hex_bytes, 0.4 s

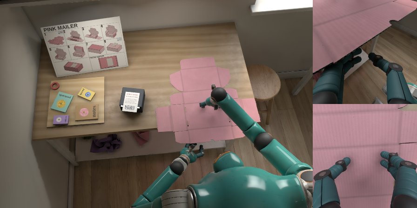R 258 1466 697, 1 97 23, 100 -3 9, 71, tips 0 -43 145, 12 44 147, -12 45 146. L 181 1541 499, 53 53 66, 78 0 -63, 15, tips 0 17 145, 12 -15 147, -12 -16 147. Base. Camera 2286, -2 90 44, 100 3 0

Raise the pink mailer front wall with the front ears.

8008008008008008006008007D880E8008008008007F380E8087EC817800800800DF9800800800800800800800800800800800800
